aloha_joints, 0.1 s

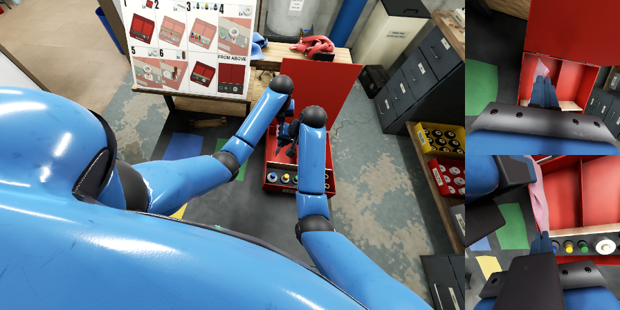R joints -24 26 93 10 -105 12, 561 37 180, 15 26 -95, 29 -94 -21, 3. L joints -12 34 80 5 -98 -148, 665 75 184, 26 -13 -96, 29 -93 21, 3. Torso joints 716. Base. Head 26 60. Camera 89 29 825, 45 22 -87, 44 -90 0
[-0.206, 0.597, 1.398, 0.079, -1.711, -2.586, 0.03, -0.412, 0.453, 1.626, 0.183, -1.825, 0.207, 0.03, 0.716, 0.000, 0.000, 0.000, 0.451, 1.049]

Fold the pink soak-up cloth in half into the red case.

[-0.208, 0.597, 1.395, 0.078, -1.709, -2.585, 0.03, -0.412, 0.453, 1.627, 0.183, -1.824, 0.207, 0.05, 0.716, 0.000, 0.000, 0.000, 0.449, 1.050]
